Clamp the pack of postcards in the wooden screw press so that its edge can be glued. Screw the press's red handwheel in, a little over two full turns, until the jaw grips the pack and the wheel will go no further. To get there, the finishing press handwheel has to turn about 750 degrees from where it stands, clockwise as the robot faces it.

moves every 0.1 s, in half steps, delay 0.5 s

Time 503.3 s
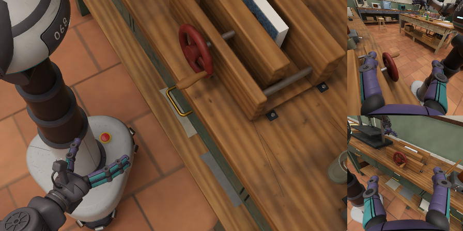C566 R474676309550528582586472457083t500450596i508549597m492549597e398678277 L506694422490520403401500510083t500550596i508451597m492451597e485639447

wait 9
R500502502
R507518517497506506500t500504500i500496500m500496500
R517536533491512513500t500507500i500493500m500493500
R524552548486516519500t500510497i500490497m500490497
R529564560484520525500t500511493i500490493m500490493
R531568564484522525500t500509492i500489491m500489491
R531568560484522523500t500509490i500490490m500490490
R526556552488518519500t500509493i500490493m500490493
R522544542489514515500t500510496i500490496m500490496
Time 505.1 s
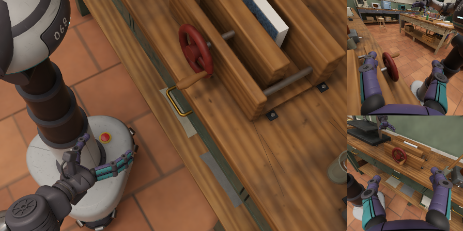C566 R477684315554537576584477451073t500457596i508542597m492542597e400675276 L506694422490520403401500510083t500550596i508451597m492451597e485639447

R517540535489512515500t500508498i500490498m500490498
R517542537489512517500t500509499i500490499m500490499
R522548544490516519500t500510500i500489500m500489500
R526554550488520519500t500511500i500489500m500489500
R531560556486522519500t500507500i500495500m500495500
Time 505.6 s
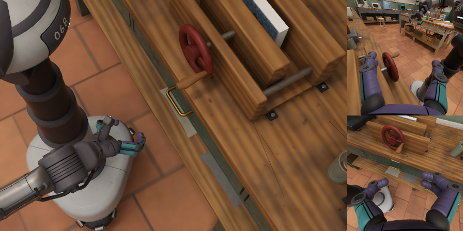C566 R485700330556558560578487439041t500472585i508525585m492525585e417660274 L506694422490520403401500510083t500550596i508451597m492451597e485639447

R533564561486522521500t500506500i500495500m500495500
R533566563486522523500t500501500i500499500m500499500
R533568563484522525500t500500498i500495498m500495498
R531570564482522526500t500498500i500499500m500499500
R531568564484522523500t500502500i500499500m500499500
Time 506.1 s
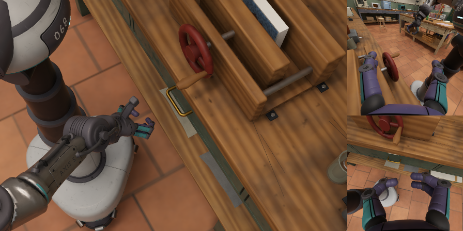C566 R491715343552574544571492430013t500486584i508511585m492511585e443661281 L506694422490520403401500510083t500550596i508451597m492451597e485639447

R527556554488518519500t500504499i500498500m500498500
R518542543489512515500t500509495i500493497m500493497
R508522523495506508500t500502500i500500501m500500501
R502506506i500502501m500502501
Rt500498503
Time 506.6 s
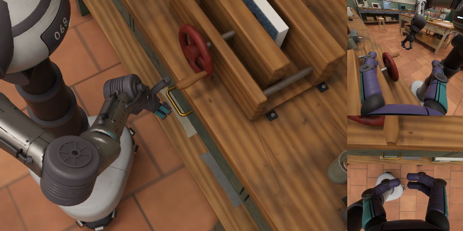C566 R501735360539589522556496417009t500487584i508508584m492508584e467671304 L506694422490520403401500510083t500550596i508451597m492451597e485639447

R500500500500500500500
hold
hold
R517500511
R536500521
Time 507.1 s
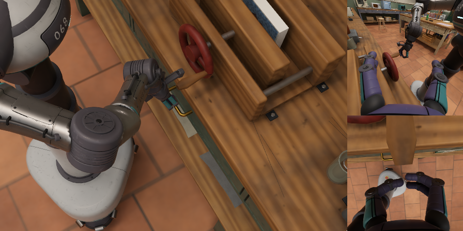C566 R503741366534593515551496414004t500492583i508507585m492507585e471674314 L506694422490520403401500510083t500550596i508451597m492451597e485639447

R542500525
R540504521
R525522512
R508544505
R490562519
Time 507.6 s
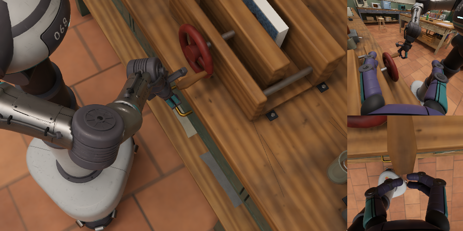C566 R507741368534593515551496414005t500492584i508508585m492508585e473675317 L506694422490520403401500510083t500550596i508451597m492451597e485639447

R473570542502500502500
R463556565504500504500
R455532580506500503500
R451500582506500503500
R451472580506500503500e497504536
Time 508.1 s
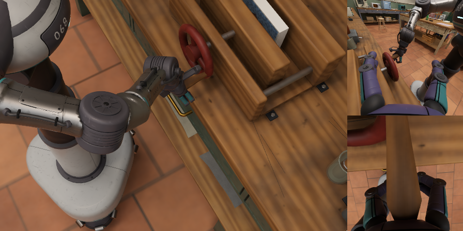C566 R512750373534593515551496414005t500492584i508508585m492508585e473681325 L506694422490520403401500510083t500550596i508451597m492451597e485639447

R458446568504500502500i500499500e500498520
R468424553504500502500e507478511
R484408529e512460497
R498404502
R514410475498500498500i500497498
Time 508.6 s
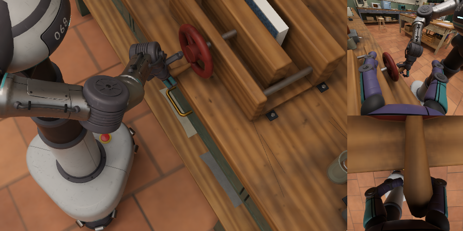C566 R500755393530593521551503414006t500492584i508509585m492508585e472688338 L506694422490520403401500510083t500550596i508451597m492451597e485639447

R526420452496500498500i500497497
R538442433494500497500
R545466420494500497500t500503498i500499499
R547496418494500497500t500503497i500501500e493494444
R547524420494500497500t500504497i500501501e490512451
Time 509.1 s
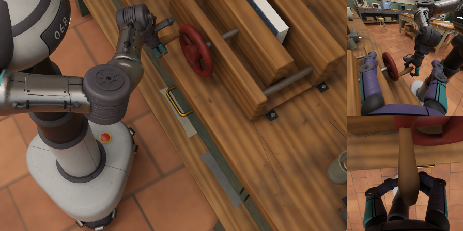C566 R497732398530593522551504414007t500490585i508509587m492508585e475677335 L506694422490520403401500510083t500550596i508451597m492451597e485639447

R540554430494502497500e489528465
R532578447e491544485
R516590473e492552503
R502594496e494556521
R486590525t500500501e493558539
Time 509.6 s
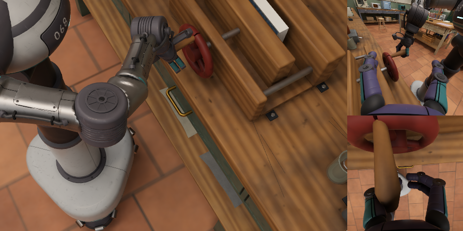C566 R509726377533593517551497414005t500491584i508507584m492508585e474672321 L506694422490520403401500510083t500550596i508451597m492451597e485639447

R472578551502500502500t500499501
R462556567504500504500
R454532578506500503500t500499501
R449502585508500503500
R451474582506500503500
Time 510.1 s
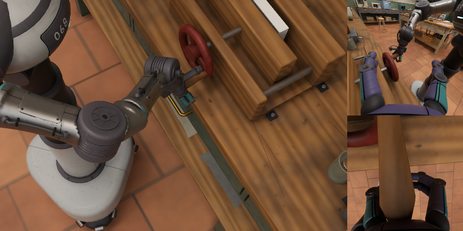C566 R512750372533593515550496414004t500493583i508508585m492508585e472686323 L506694421490520403401500510083t500550596i508451597m492451597e485639447

R460446570504500502500e505486530
R469424555504500502500
R481408532i500498499
R496402504
R512408475498500498500i500497497
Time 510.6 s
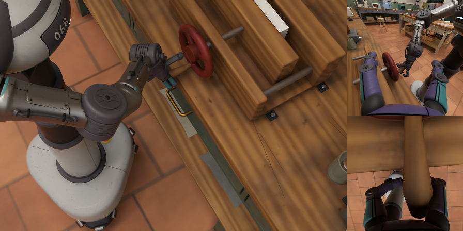C566 R500755392530593521551503414005t500492584i508508585m492508585e470692336 L506694422490520403401500510083t500550596i508451597m492451597e485639447

R526418454496500498500e510454455
R537440435494500497500i500497497
R546466422494500497500t500502498
R547496418494500497500t500503497i500500501
R547522418494500497500i500501501
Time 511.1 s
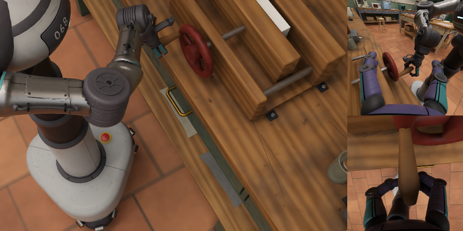C566 R497732398530593522551504414007t500491585i508509586m492508585e474680335 L506694422490520403401500510083t500550596i508451597m492451597e485639447

R542552428494500497500t500503498
R532576447496500498500
R516590473t500502499
R503592494
R491576515
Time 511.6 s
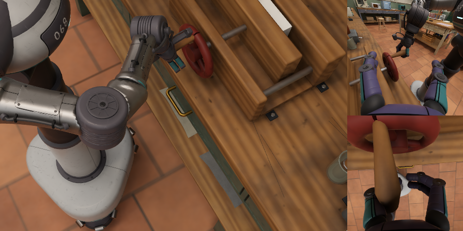C566 R507725380533593517551498414006t500490584i508507584m492508585e474674323 L506694422490520403401500510083t500550596i508451597m492451597e485639447

R484554527502500500500t500499501
R488530519
hold
hold
hold
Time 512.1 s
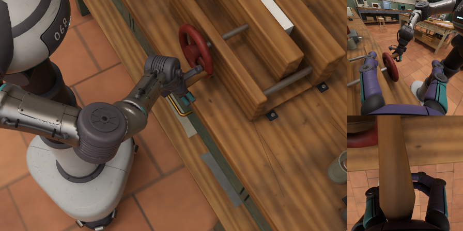C566 R513748371533593515551496414004t500493583i508508585m492508585e472685322 L506694422490520403401500510083t500550596i508451597m492451597e485639447

hold
R498504504
R499508506
R497510508
R495510508
R495512510
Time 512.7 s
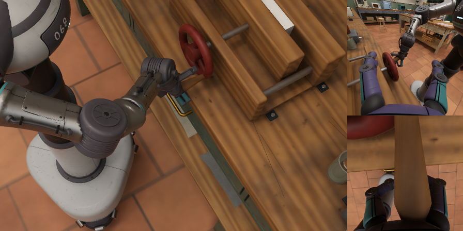C566 R511751374533593516551496414005t500492584i508508585m492508585e471687324 L506694422490520403401500510083t500550596i508451597m492451597e485639447

R493512513
R491514515500500500500
R491516517
R500500502500500500500
Ri500500501
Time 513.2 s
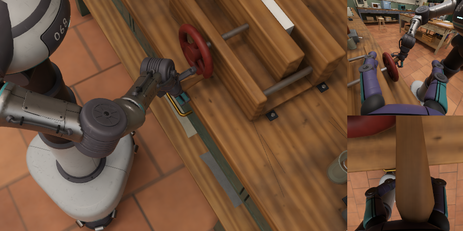C566 R511753375533593516550497414005t500492584i508508585m492508585e471688325 L506694421490520403401500510083t500550596i508451597m492451597e485639447

hold
hold
R500502502
hold
Rt500499500i500500499
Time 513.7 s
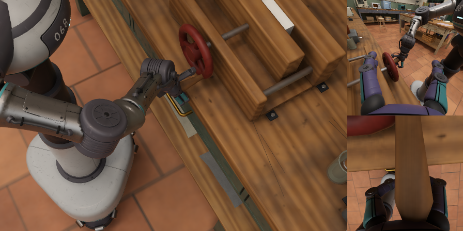C566 R510753375533593517551498414005t500492584i508508585m492508585e471689325 L506694422490520403401500510083t500550596i508451597m492451597e485639447

R498494496496498500500t500496500i500504499m500504500
R495480486494498499500t500492501i500508499m500507500
R480478476t500490500i500513499m500510500
R457488469t500489501i500512500m500511500
R443490465t500489500i500511500m500512500
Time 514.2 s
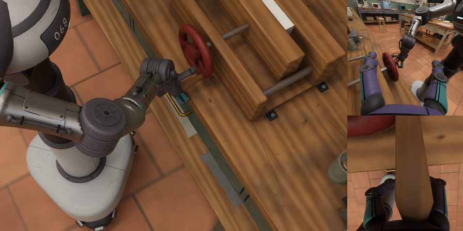C566 R510753375533593517550498414005t500492584i508508585m492508585e471689325 L506694422490520403401500510083t500550596i508451597m492451597e485639447

R441480463t500488500i500510501m500512501
R445472469t500488503i500511504m500512504
R456466476t500488507i500512507m500512507
R473474484t500489509i500510509m500511508
R489488493t500489508i500511508m500511508
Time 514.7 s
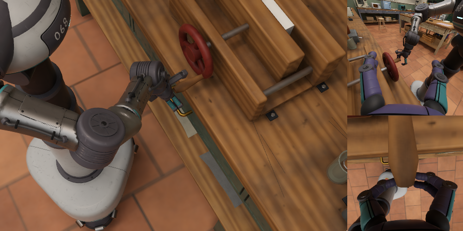C566 R502749368534593515551495414031t500479585i508522585m492520585e470685315 L506694422490520403401500510083t500550596i508451597m492451597e485639447

Rt500490505i500511505m500511505
Rt500490502i500508503m500508503
Rt500493501i500506501m500507501
hold
hold
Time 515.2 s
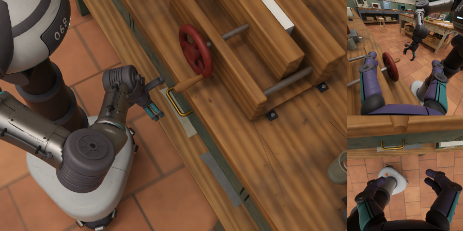C566 R492743362534593515551495414067t500461593i508539594m492539594e467680306 L506694422490520403401500510083t500550596i508451597m492451597e485639447

hold
hold
hold
hold
hold
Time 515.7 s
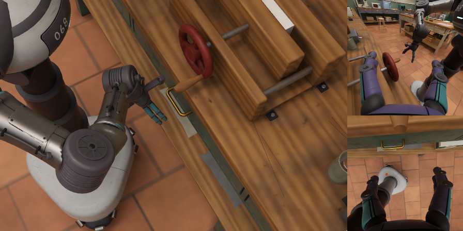C566 R492743362534593515551495414083t500450596i508549597m492550597e467680306 L506694422490520403401500510083t500550596i508451597m492451597e485639447

hold
hold
hold
hold
hold
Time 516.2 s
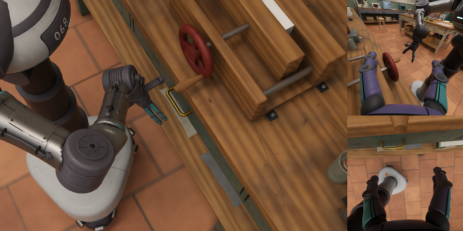C566 R492743363534593515551495414083t500450596i508549597m492550597e467680307 L506694422490520403401500510083t500550596i508451597m492451597e485639447

done
